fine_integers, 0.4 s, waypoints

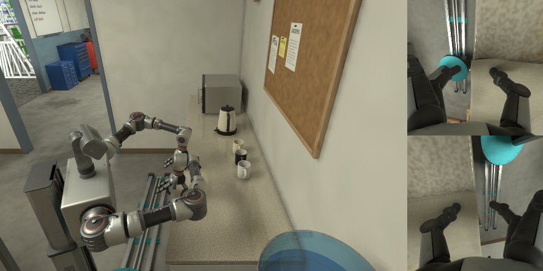R 449 68 925, -14 6 -99, -91 39 15, 54, tips 0 -37 145, 23 103 129, 0 35 147, -23 102 129. L 546 298 925, -13 6 -99, 91 -39 -15, 54, tips 0 37 145, 23 -101 131, 0 -35 147, -23 -98 134. Base. Camera 200 -967 1877, 33 81 -48, 92 -38 0
44860,6805,92463,16847,-25501,-1946,5428,0,-3695,14454,2303,10256,12927,0,3503,14672,-2303,10244,12913,54581,29797,92459,-25174,-16606,1193,5430,0,3713,14458,2303,-10112,13056,0,-3487,14654,-2303,-9752,13358,0,0,0

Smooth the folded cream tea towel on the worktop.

43464,7423,92164,16882,-25478,-1848,5438,0,-3672,14496,2303,10255,12943,0,3489,14678,-2303,10273,12887,53043,30543,92168,-25095,-16683,1225,5325,0,3674,14491,2303,-10332,12840,0,-3454,14650,-2303,-10214,12892,29,62,0
